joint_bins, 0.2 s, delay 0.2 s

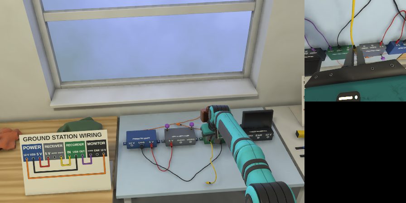R joints -29 -8 114 4 55 -11, 564 292 176, 26 21 -94, -61 79 1, 9. Camera -576 39 1253, 72 36 -59, 42 -91 -3

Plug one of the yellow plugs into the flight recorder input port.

129 141 130 124 113 139 0
